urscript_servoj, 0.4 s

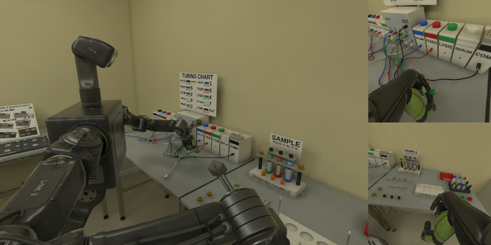R joints 73 90 -71 102 118 -55 -3, 426 -373 1068, -11 42 -90, 97 26 0, 17, tips 17 24 107, 17 69 107, 6 43 74, -10 40 66, -21 39 60. L joints 29 60 -38 119 30 -95 132, 469 354 935, 41 -24 -88, -14 -97 20, 2, tips 17 -34 106, 18 -56 108, 7 -45 62, -10 -42 56, -22 -41 51. Torso joints 471. Base. Camera 236 -713 1445, 14 95 -28, 99 -15 -1
servoj([1.2654, 1.5757, -1.2388, 1.7852, 2.0574, -0.9677, -0.0464]) # right
rq_move(210) # right
set_thumb([0.017, 0.024, 0.107]) # right
set_index([0.017, 0.069, 0.107]) # right
set_middle([0.006, 0.043, 0.074]) # right
set_ring([-0.010, 0.040, 0.066]) # right
set_little([-0.021, 0.039, 0.060]) # right
servoj([0.5058, 1.0477, -0.6562, 2.0699, 0.5229, -1.6583, 2.3096]) # left
rq_move(251) # left
set_thumb([0.017, -0.034, 0.106]) # left
set_index([0.018, -0.056, 0.108]) # left
set_middle([0.007, -0.045, 0.062]) # left
set_ring([-0.010, -0.042, 0.056]) # left
set_little([-0.022, -0.041, 0.051]) # left
set_torso([0.471])
set_base([0.000, 0.000, 0.0000])

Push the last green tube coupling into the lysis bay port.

servoj([1.2651, 1.5770, -1.2391, 1.7863, 2.0584, -0.9671, -0.0472]) # right
set_index([0.016, 0.069, 0.107]) # right
set_middle([0.006, 0.044, 0.073]) # right
set_little([-0.021, 0.039, 0.059]) # right
servoj([0.6171, 0.9112, -0.6461, 1.8017, 0.4976, -1.7923, 2.4838]) # left
rq_move(255) # left
set_thumb([0.020, -0.051, 0.097]) # left
set_index([0.022, -0.041, 0.098]) # left
set_ring([-0.011, -0.042, 0.056]) # left
set_little([-0.021, -0.041, 0.051]) # left
set_base([0.000, 0.000, 0.0001])
